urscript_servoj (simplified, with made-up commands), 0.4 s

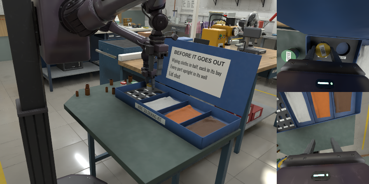R joints 127 49 -121 126 -75 18 163, 391 -194 282, -1 0 -100, 0 -100 0, 53. L joints 78 22 -107 55 -58 -4 133, 625 193 47, 17 2 -99, 13 -99 0, 49. Torso joints 789. Base. Camera -146 -984 562, 46 80 -37, 87 -49 3
right: servoj([2.2185, 0.8512, -2.1073, 2.2006, -1.3027, 0.3183, 2.8470])
right: rq_move(132)
left: servoj([1.3598, 0.3902, -1.8658, 0.9648, -1.0196, -0.0711, 2.3130])
left: rq_move(140)
set_torso([0.789])
set_base([0.000, 0.000, 0.0000])

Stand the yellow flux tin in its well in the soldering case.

left: servoj([1.3458, 0.3816, -1.8678, 0.9449, -1.0077, -0.0704, 2.3044])
left: rq_move(145)
set_base([0.000, 0.000, 0.0002])
